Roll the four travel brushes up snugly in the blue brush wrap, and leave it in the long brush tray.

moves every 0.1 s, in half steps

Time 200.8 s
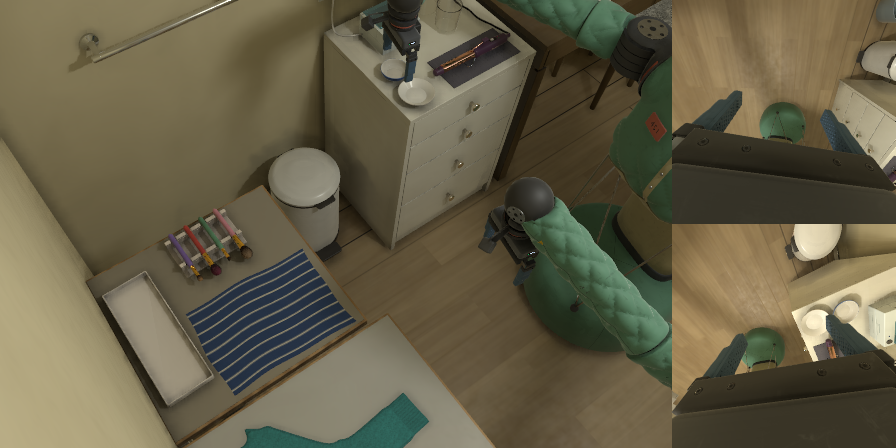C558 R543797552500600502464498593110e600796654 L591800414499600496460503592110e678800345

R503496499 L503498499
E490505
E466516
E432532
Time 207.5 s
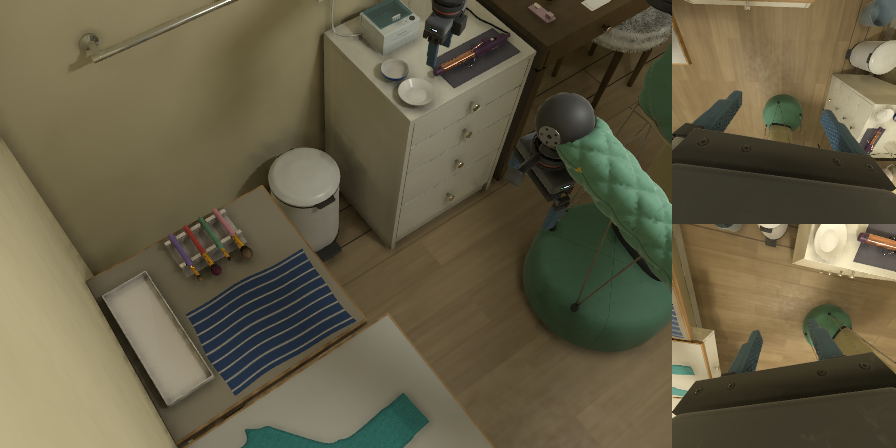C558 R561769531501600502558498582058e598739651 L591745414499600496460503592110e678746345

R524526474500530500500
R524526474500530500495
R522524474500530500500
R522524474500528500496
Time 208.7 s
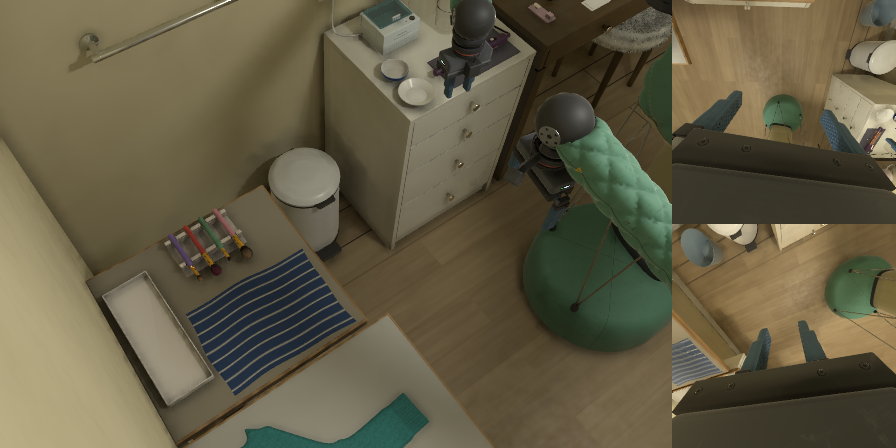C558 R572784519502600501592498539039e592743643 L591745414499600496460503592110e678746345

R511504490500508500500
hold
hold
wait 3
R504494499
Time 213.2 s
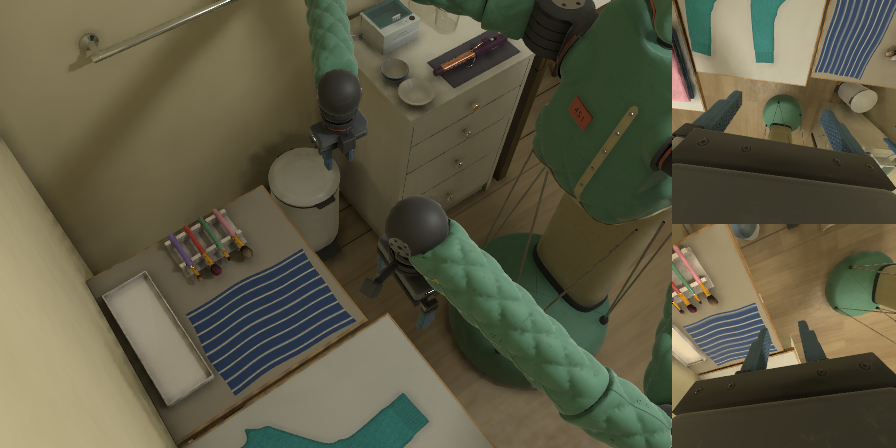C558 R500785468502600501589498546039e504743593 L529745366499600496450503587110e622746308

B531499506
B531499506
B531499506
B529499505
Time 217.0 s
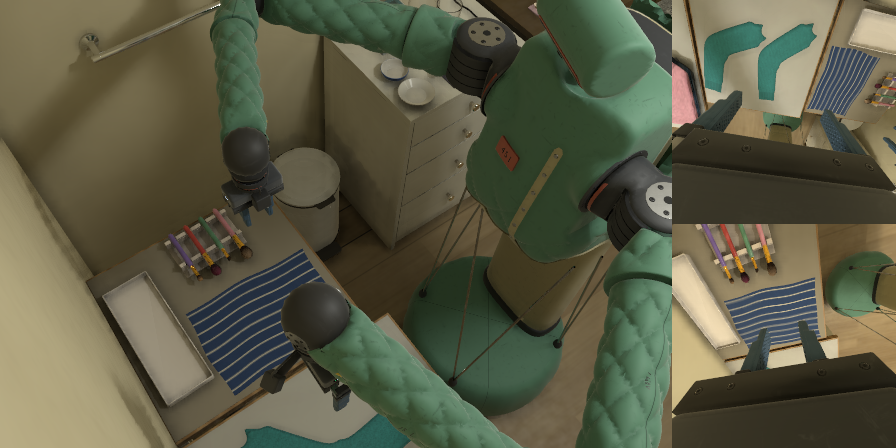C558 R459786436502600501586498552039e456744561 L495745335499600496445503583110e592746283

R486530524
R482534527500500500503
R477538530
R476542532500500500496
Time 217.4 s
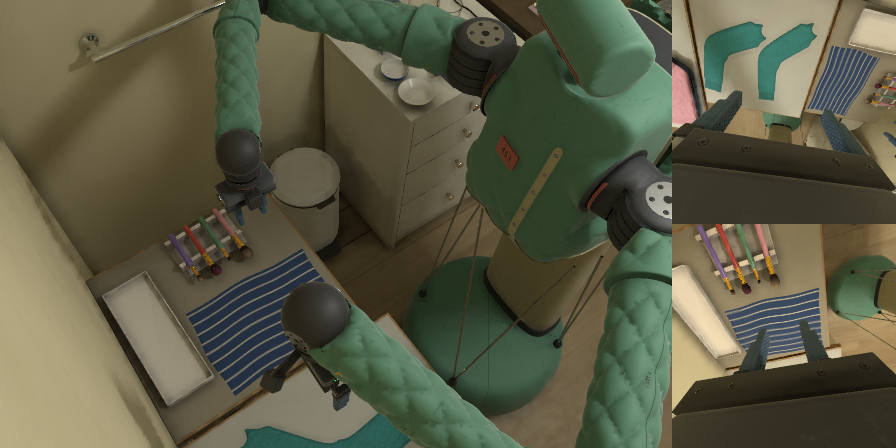C558 R454795442502600501586497552042e459747567 L495745335499600496445503583110e592746283

R476548533
R475550537500500502493
R475552539
R475550539e515516526
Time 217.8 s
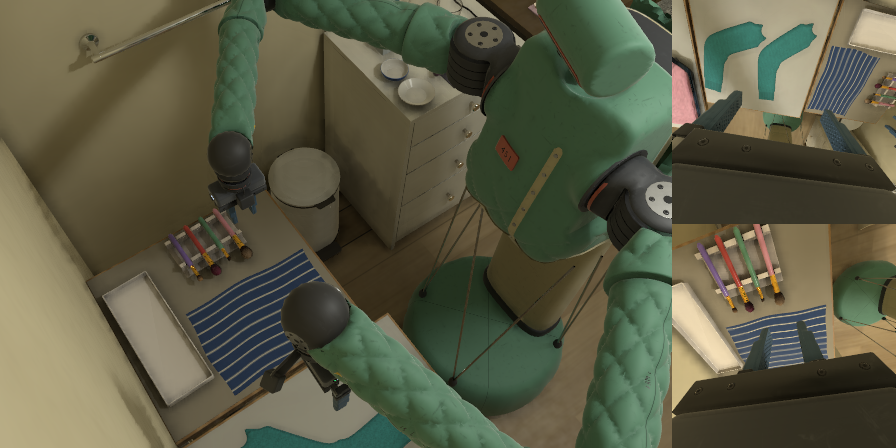C558 R448807450502600501586498552035e463752575 L495745335499600496445503583110e592746283

R470552540e515512526
R468552542
R470552542500498500503
R471548538
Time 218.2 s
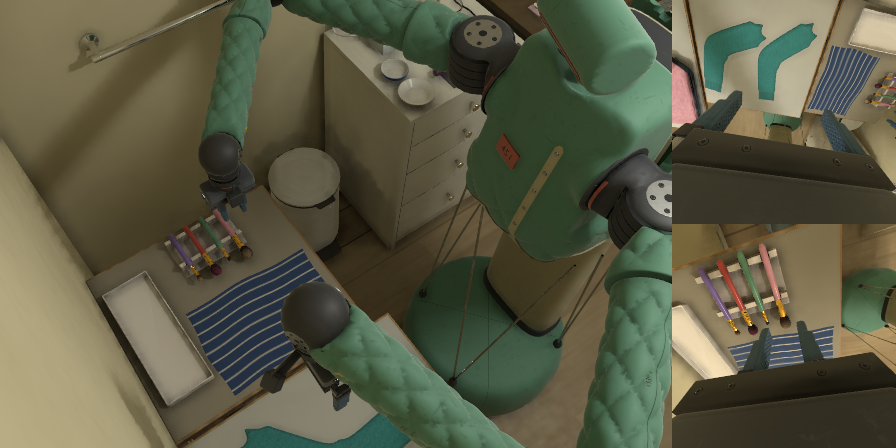C558 R441819460502600501585498552038e468754582 L495745335499600496445503583110e592745283

R474544533
R477542530500500502494
R479538528
R479532530
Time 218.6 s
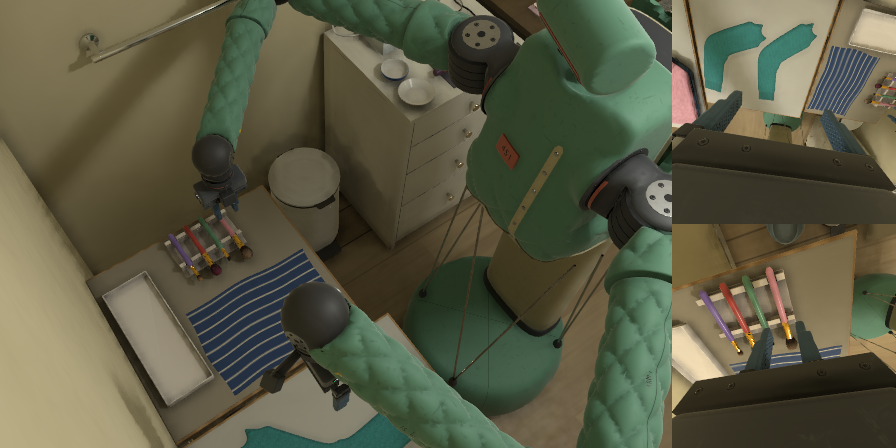C558 R435828466502600500585498552032e471757587 L495745335499600496445503583110e592745283

R482528525
R488522518
R494510509
hold
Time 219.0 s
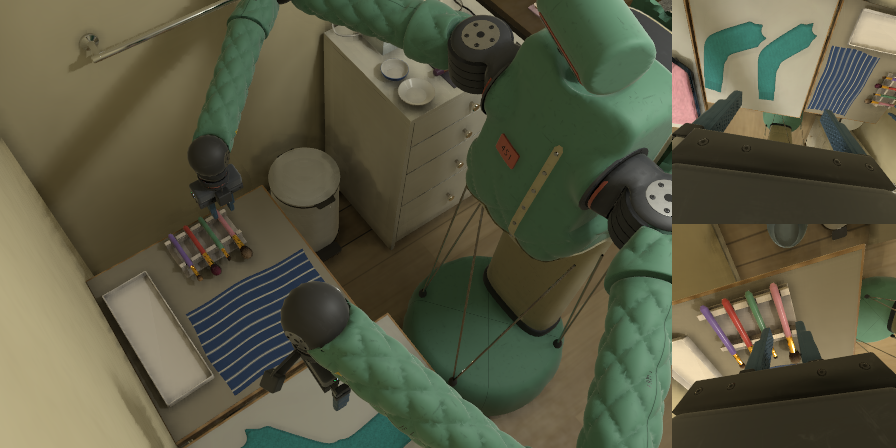C558 R432833470502600500585498552032e472758589 L495745335499600496445503583110e593745283

hold
R504508499500500500503
R504520499500498500500
R502532498
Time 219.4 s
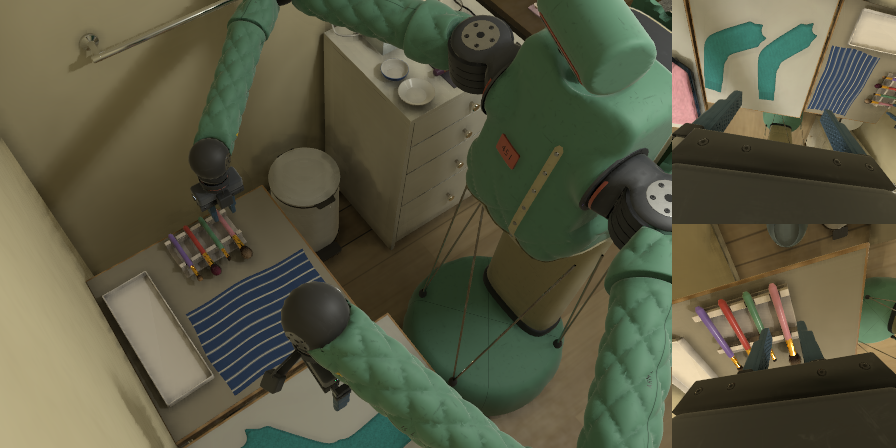C558 R432836470502600500585498553035e472759589 L495745335499600496445503583110e592745283

R500536498500498500495
R502538498500496500500
R502536498
R502532498502498500500
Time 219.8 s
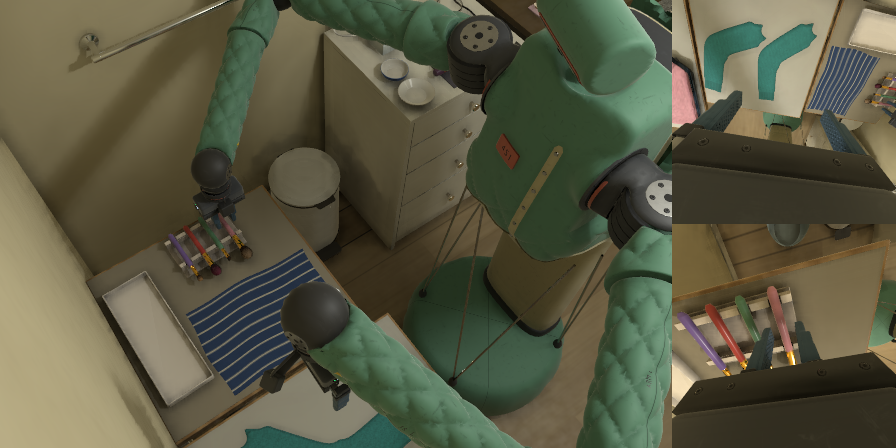C558 R432844469502600501584498555031e472761588 L495745335499600496445503583110e592745283

R502526498
R502514498500498502500
hold
hold
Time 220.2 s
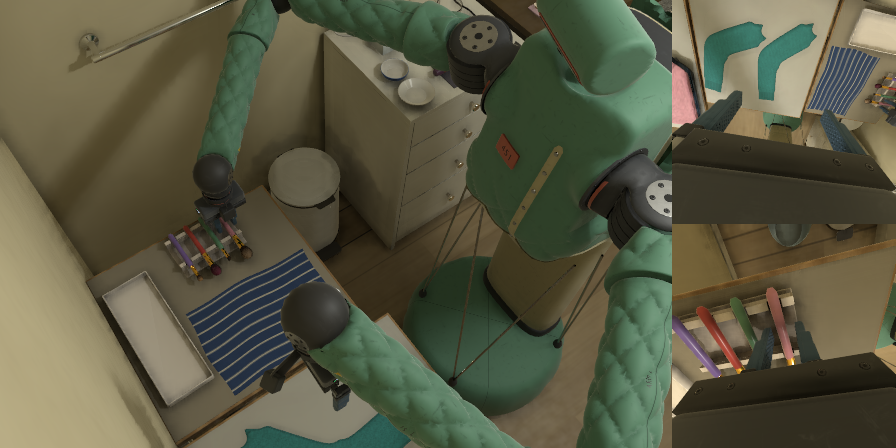C558 R432848469501600501583498556031e471763587 L495745335499600496445503583110e592745283

hold
hold
R502496500500500500497
hold
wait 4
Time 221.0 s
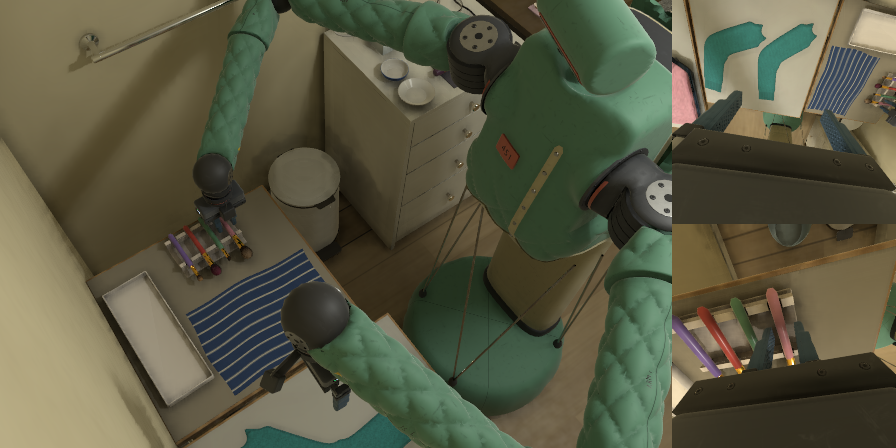C558 R432848469502600501583498556028e471763587 L495745335499600496445503583110e592745283

R504496499500500500497
hold
R502496500500500500497
hold
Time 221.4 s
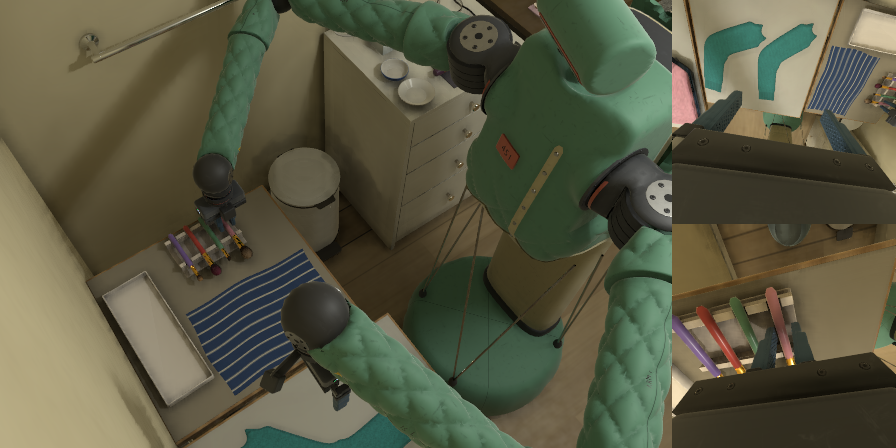C558 R432848469502600501583498556022e471763587 L495745335499600496445503583110e592745283

R502496500500500500497
hold
R502496498500500500497
hold
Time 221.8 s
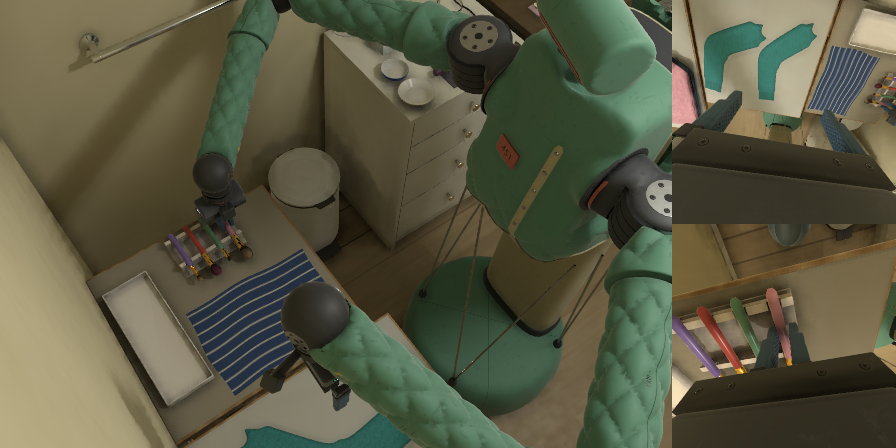C558 R432848469502600501583498556016e471763587 L495745335499600496445503583110e592745283

R502498498500500500497
hold
R502496500500500500497
hold
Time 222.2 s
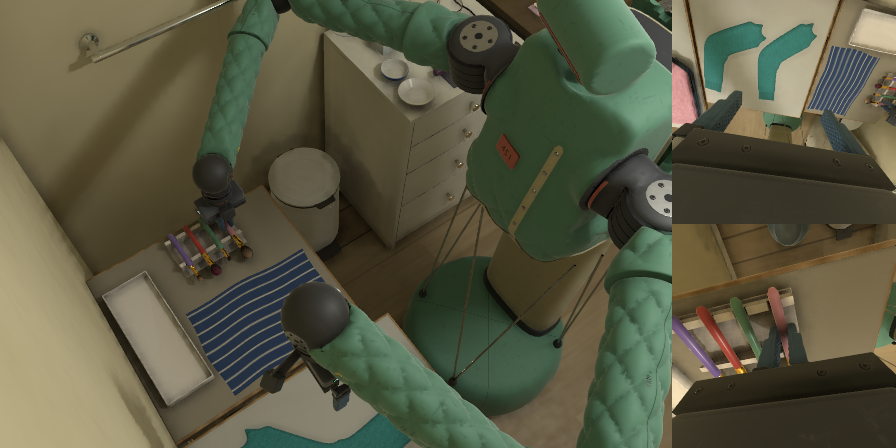C558 R432848469502600501583498556011e471763587 L495745335499600496445503583110e592745283

hold
R504496499500500502497
hold
hold
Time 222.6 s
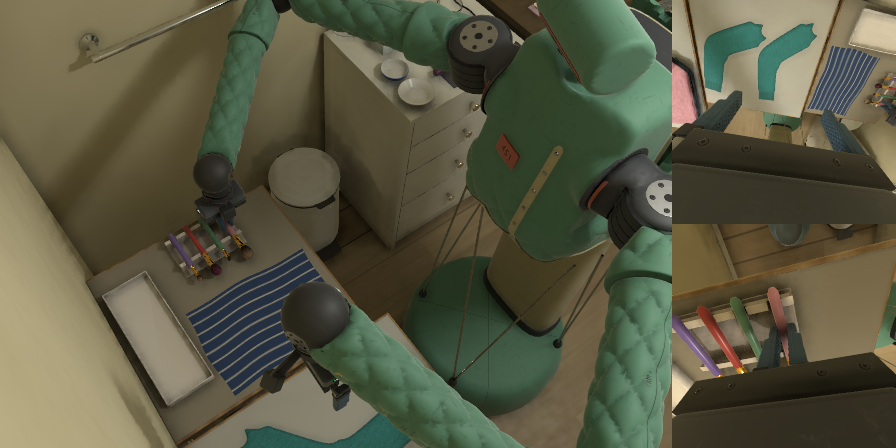C558 R432848469501600500583499556011e471763587 L495745335499600496445503583110e592745283

hold
R502488498
R502476498
R502466500
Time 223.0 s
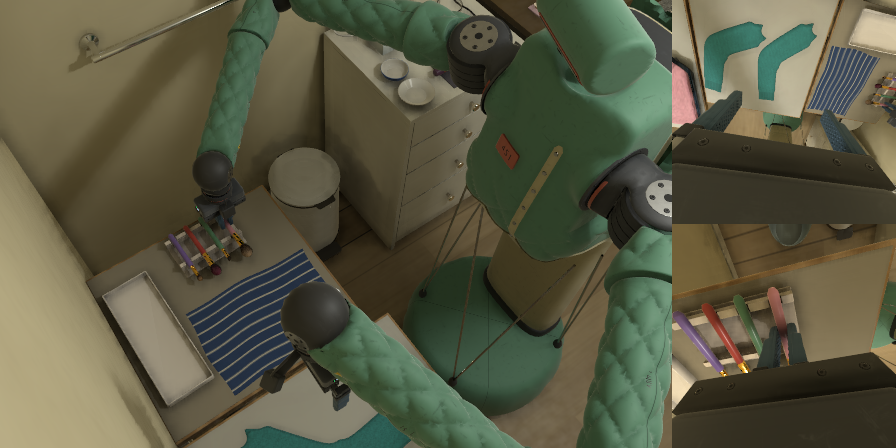C558 R432846469501600500583499556011e472762587 L495745335499600496445503583110e592745283

R504462499
R518462484
R535464465e478496468
R550472450e473500457
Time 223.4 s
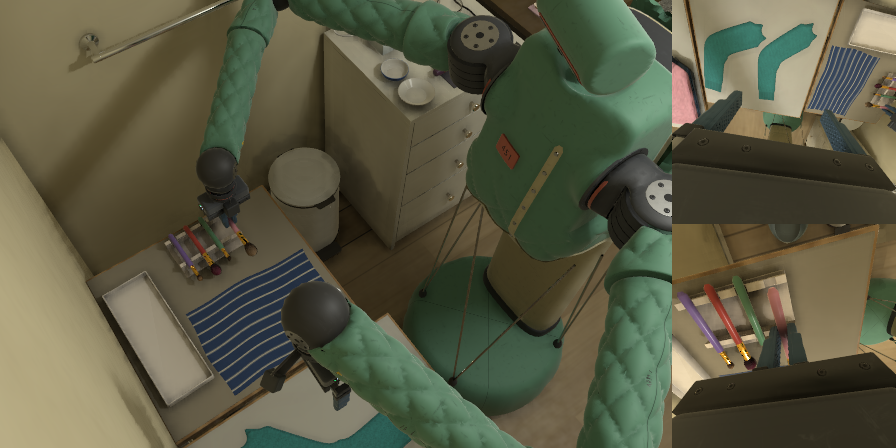C558 R436838466501600500583499556011e470760586 L495745335499600496445503583110e593746283

R556482443500502498500e471508454
R558490442e470512450
R558496444498502500500e473516449
R560498442498502500500e471516446
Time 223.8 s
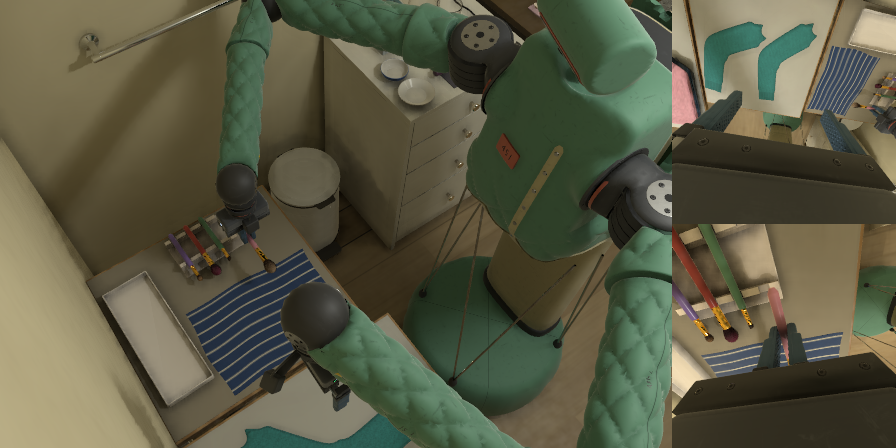C558 R448836453502600500584498555011e465762577 L495745335499600496445503583110e592745283

R558502445498502498500
R558506442497502497500
R557508441
R555512447498502500500
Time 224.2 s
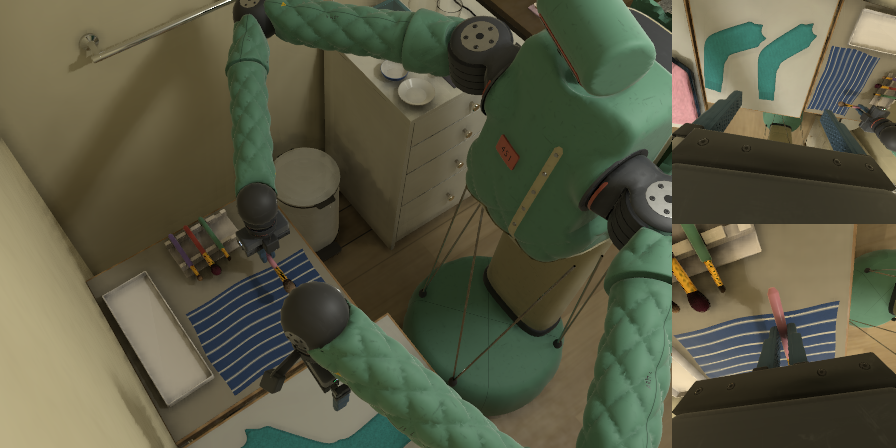C558 R461839439503600498585498553011e460766567 L495745335499600496445503583110e592746283

R555514449497502497500
R550514454
R543516456e483518447
R533526462498502500500e487520450
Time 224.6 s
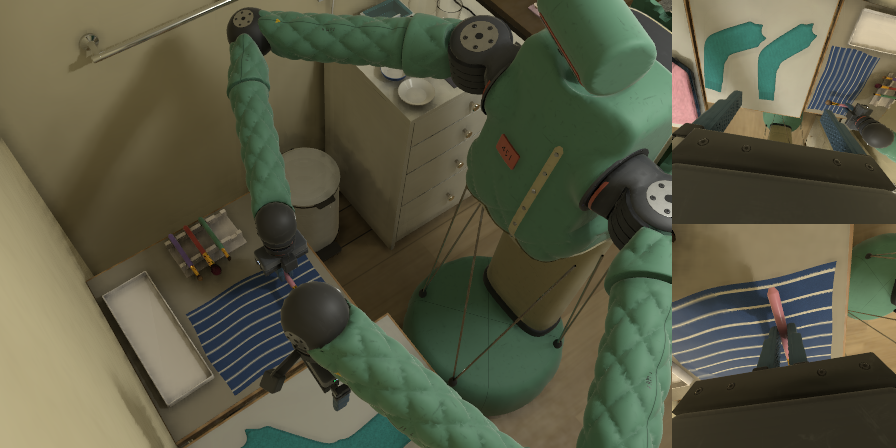C558 R471843429505600497585498553011e457770557 L495744335499600496445503583110e592745283

R528534467
R524534477
R516524485
R510512494
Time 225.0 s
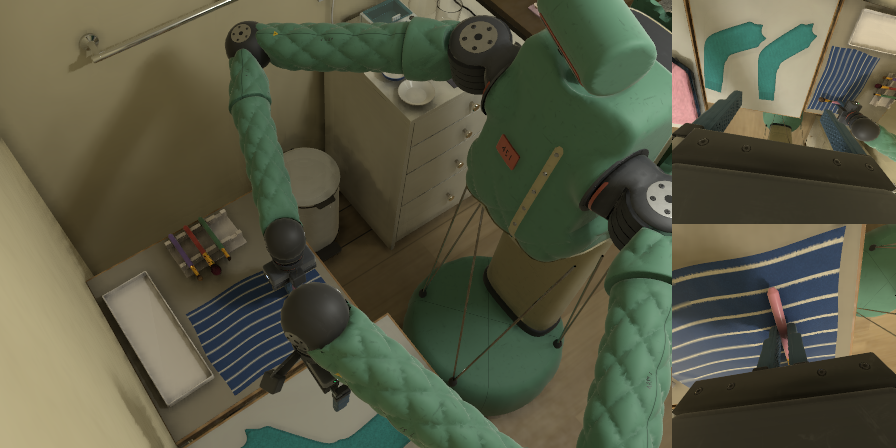C558 R474850425505600496585498552011e456775550 L495745335499600496445503583110e592745283

hold
hold
hold
hold
R502500500
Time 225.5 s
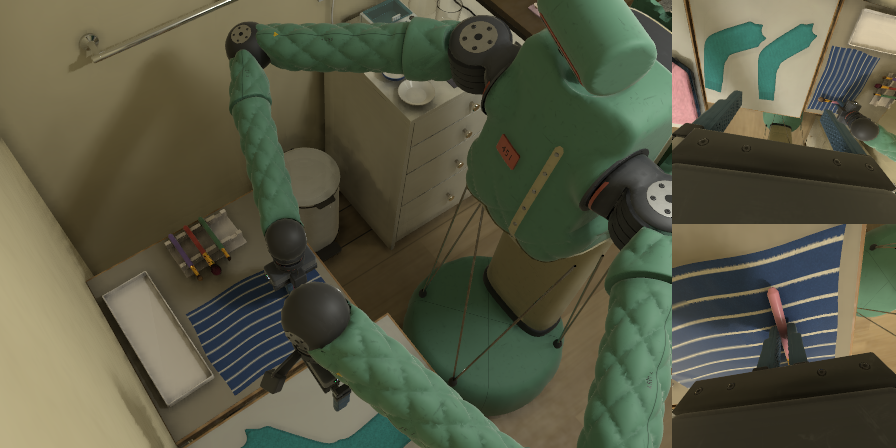C558 R475850425505600496585498552011e456775550 L495745335499600496445503583110e592745283

R502502500
R502502500
R502502500
R502502500
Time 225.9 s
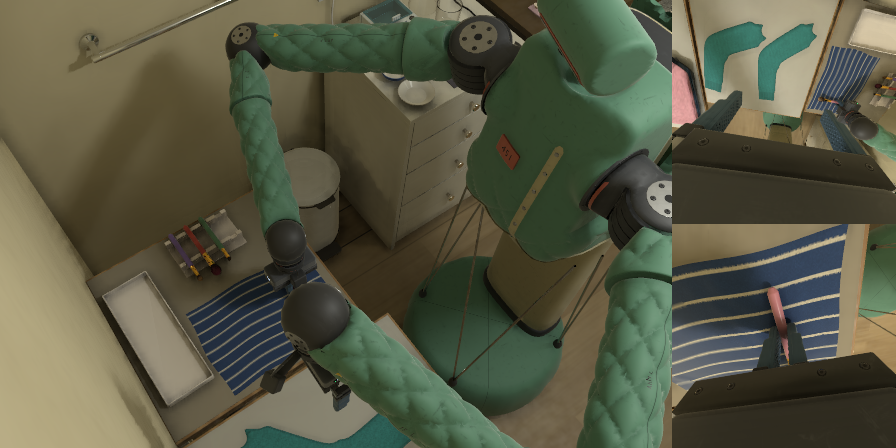C558 R475851425505600496585498552011e456776550 L495745335499600496445503583110e592745283

R502504500
R502504500
R502502500
R500502500
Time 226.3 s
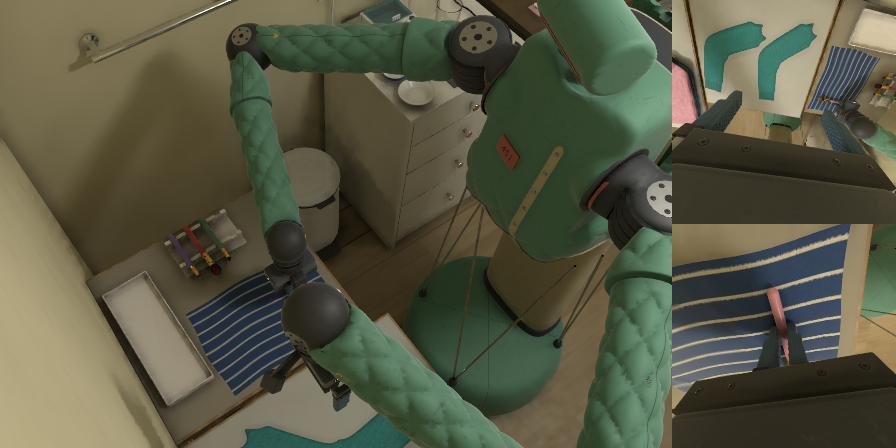C558 R474852425505600496585498552011e456776550 L495745335499600496445503583110e592745283

R500504500
R502496500
hold
hold
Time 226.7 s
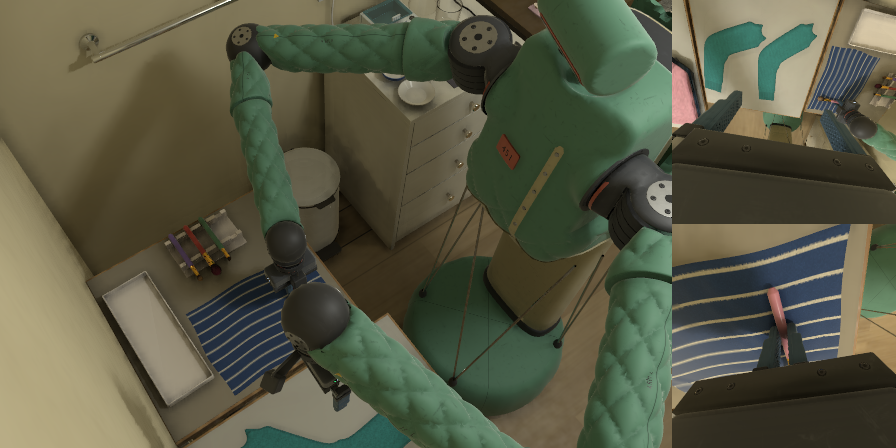C558 R474852425505600496585498552011e456776550 L495745335499600496445503583110e592745283

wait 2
R502498500
hold
R500500500500498502500
R500504500
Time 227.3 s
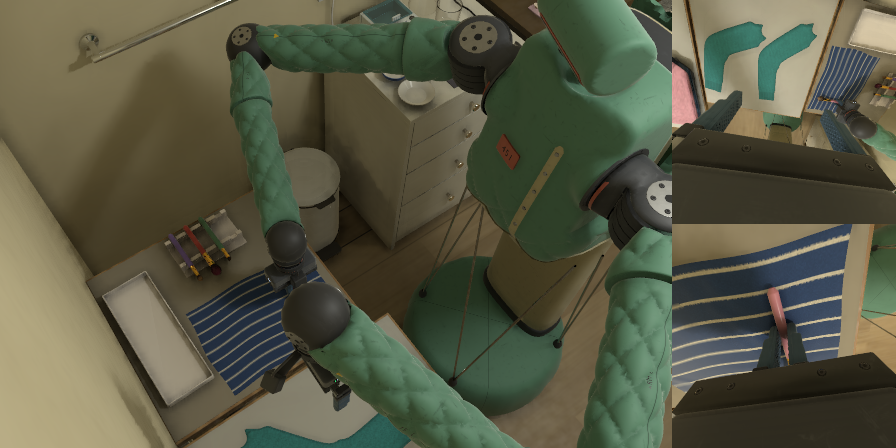C558 R474852425504600496585499553011e456776550 L495745335499600496445503583110e592745283

hold
hold
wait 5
R502498500
hold
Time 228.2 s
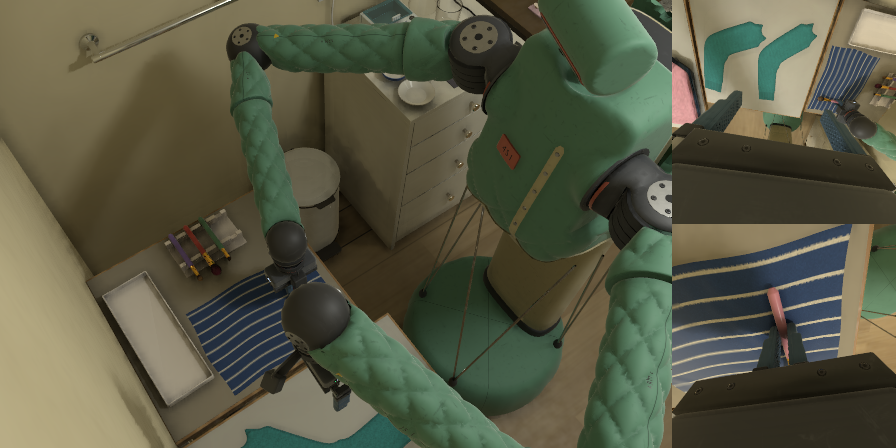C558 R474852425504600496585498553011e456776550 L495745335499600496445503583110e592745283

hold
hold
R502496500
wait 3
R504498501500500500505
hold
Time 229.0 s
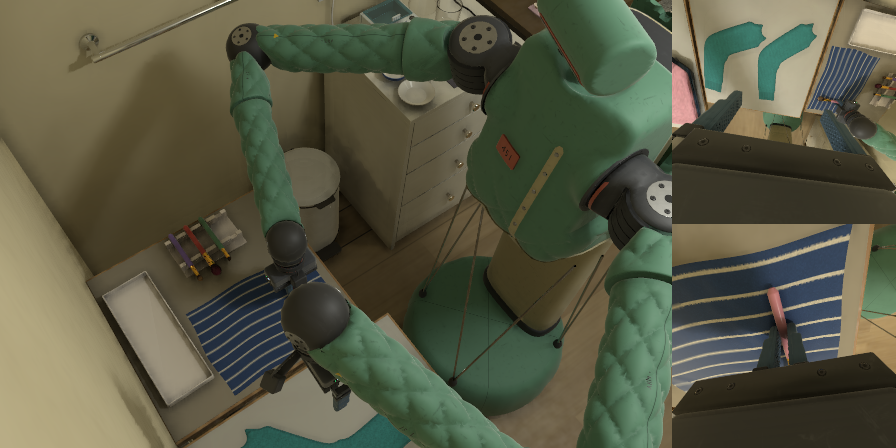C558 R474852425504600496585499553011e456776550 L495745335499600496445503583110e592745283

hold
hold
R502496500500500500503
hold
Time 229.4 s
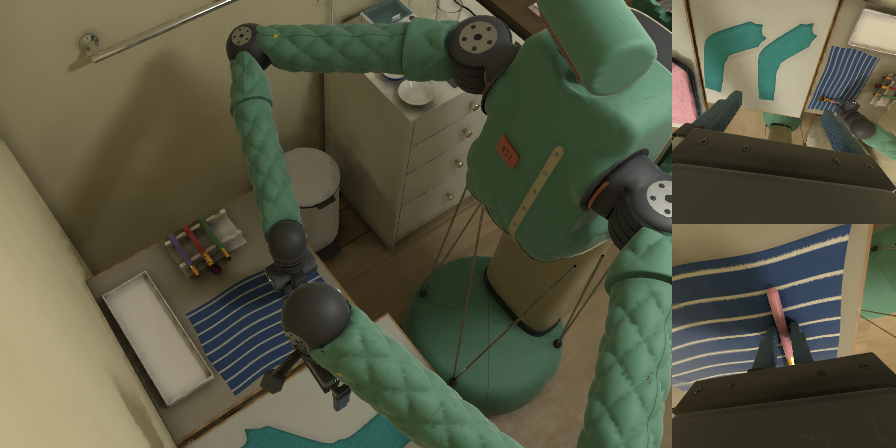C558 R475852425504600496585498553019e456776550 L495745335499600496445503583110e592745283

hold
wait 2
R500490500
R498480498502500500505
R498468498
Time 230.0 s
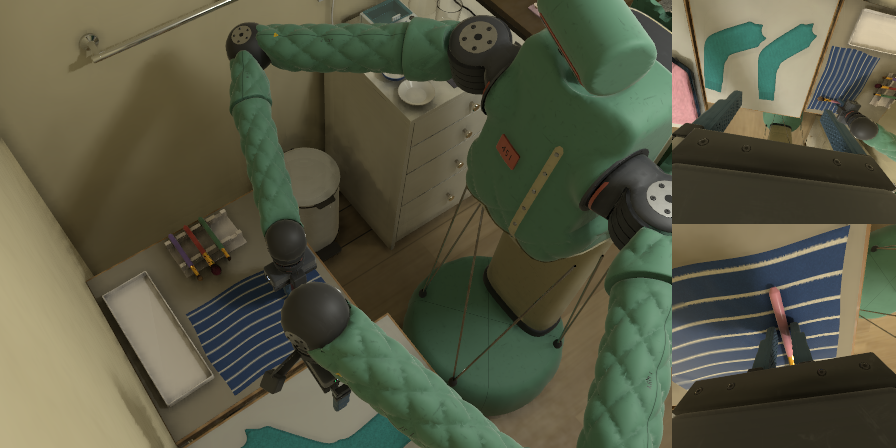C558 R474851425504600497585498553019e456775550 L495745335499600496445503583110e592745283

R500462498502500502507
R502462500
R502468500
R500482500502500500500
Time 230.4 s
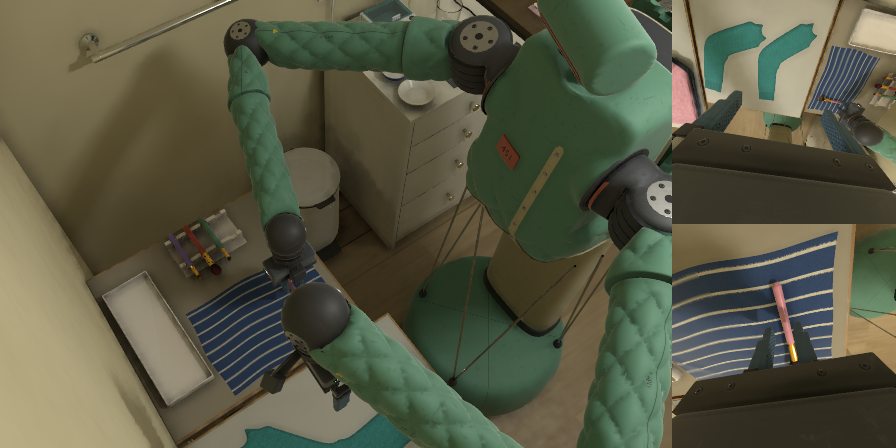C558 R474843425503600497585499553026e455773550 L495745335499600496445503583110e592745283

hold
R502498500
hold
hold
R502496502
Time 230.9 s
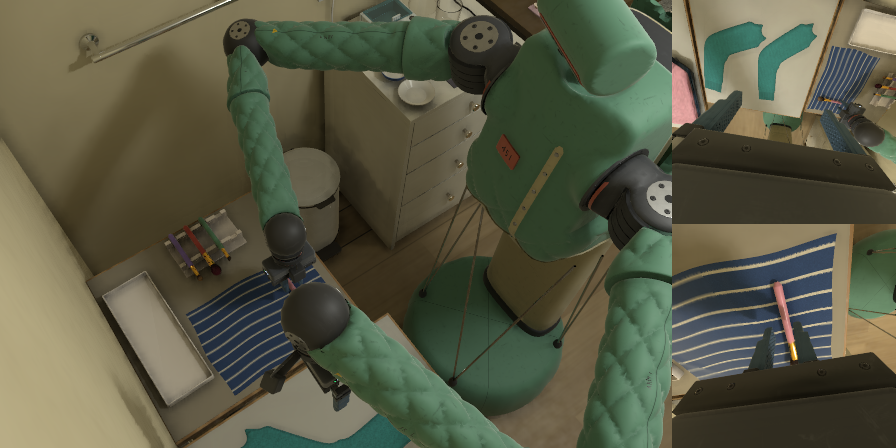C558 R474843425503600498585498553026e455772550 L495745335499600496445503583110e592745283

R494490509
R484484517502500500503
R469478528503500503500
R457474537503500503503
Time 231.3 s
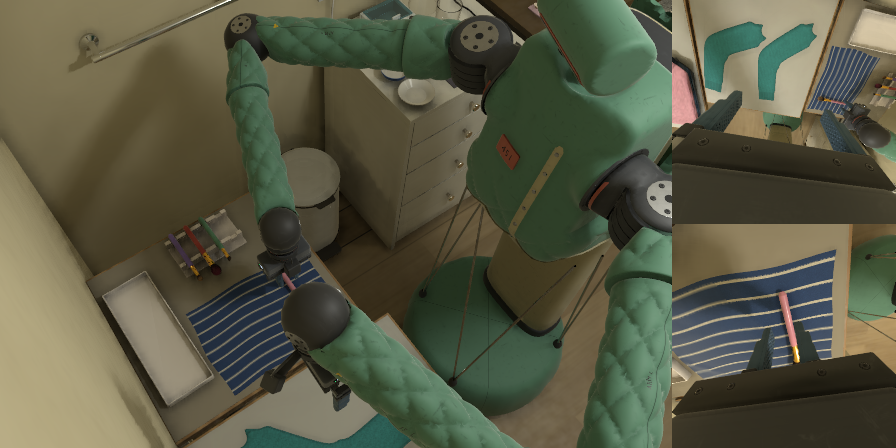C558 R470840428502600499585498553029e456770553 L495745335499600496445503583110e592745283

R451478542
R451484542502498502500e509482533
R450490540e509482531
R448490539
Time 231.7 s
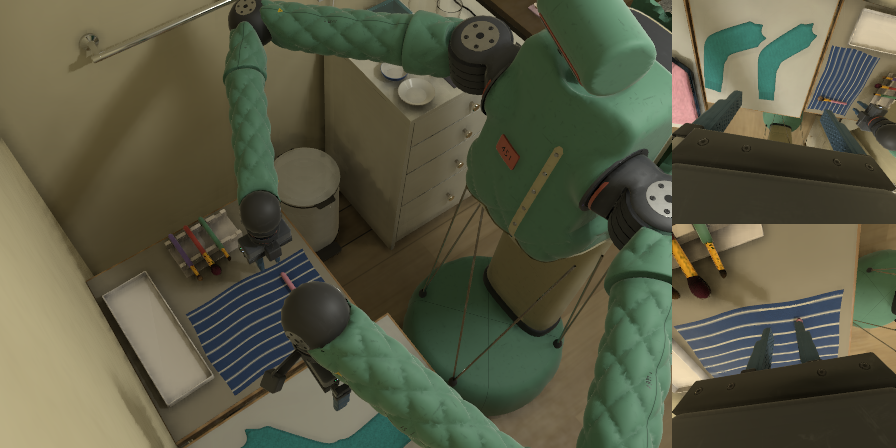C558 R459837437501600500584499554030e458766563 L495745335499600496445503583110e592745283

R446490541
R446492541500498500500
R446492539
R446494539
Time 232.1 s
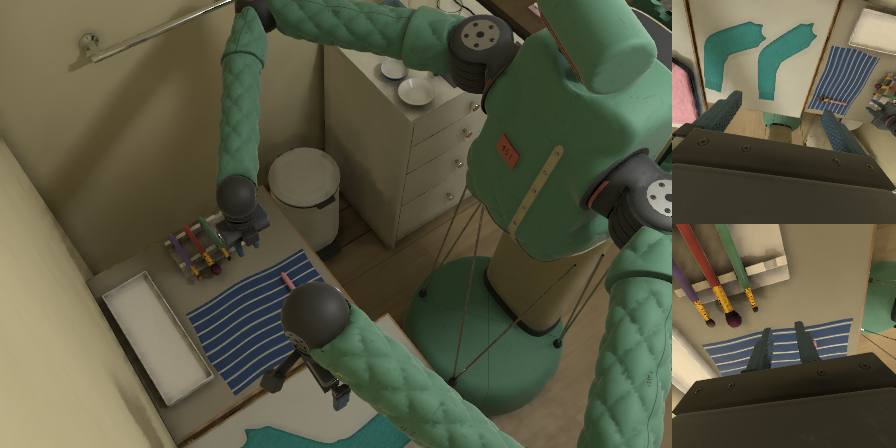C558 R446836446501600500584499554030e462763571 L495745335499600496445503583110e592745283

R448496537502498500500
R446496539
R451496536500498500500
R452498538
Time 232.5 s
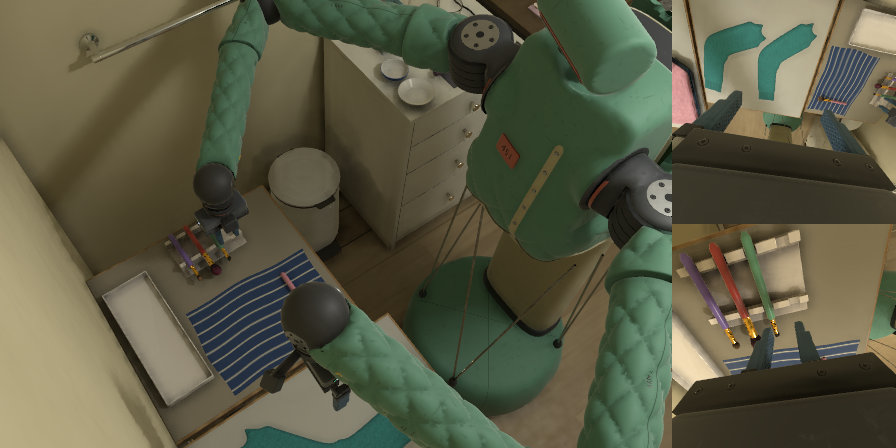C558 R434836455502600501583498555030e465762577 L495745335499600496445503583110e593745283

R455506537
R457516535e501500504
R464526531500498502500e500502500
R474534523
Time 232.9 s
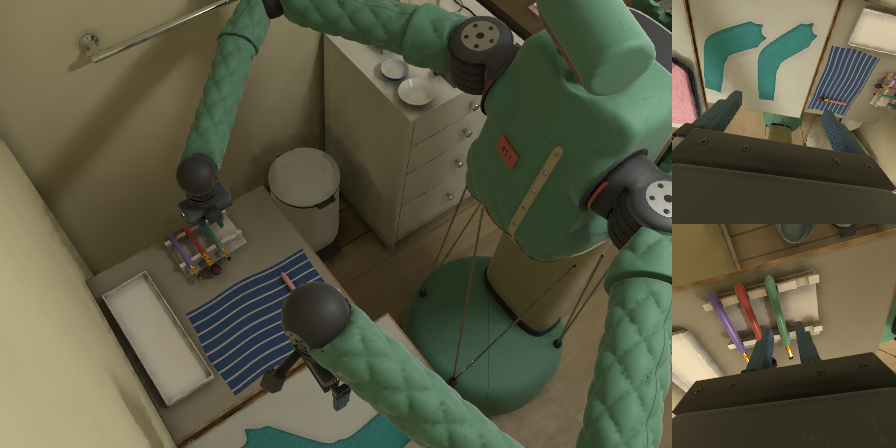C558 R425840462502600501583498556030e467761581 L495745335499600496445503583110e592746283

R488536509
R497534503
R502522500
R502514498
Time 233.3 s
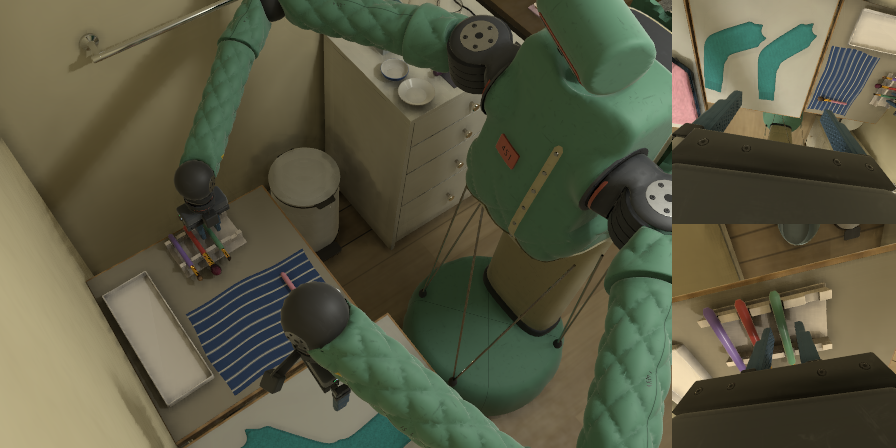C558 R423847464501600501583499556030e467764580 L495745335499600496445503583110e593745283

hold
hold
hold
R502496500500500500497
hold
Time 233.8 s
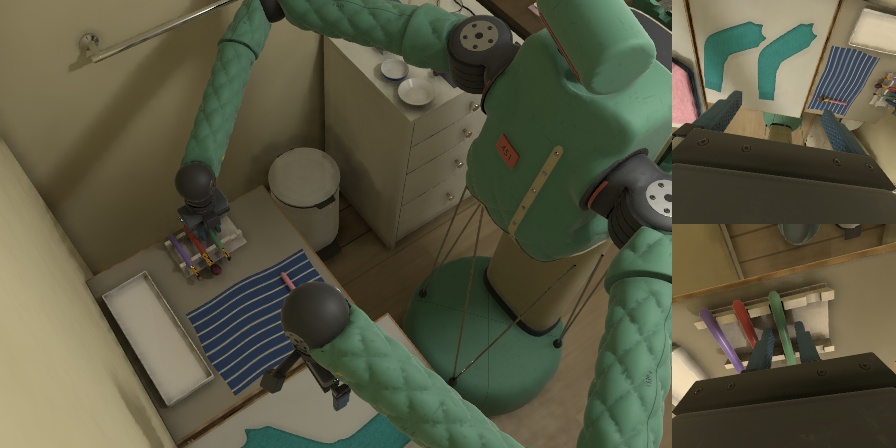C558 R423848464501600500583499556030e467764580 L495745335499600496445503583110e593745283

hold
R502496498502500500497
hold
R502496498500500500497
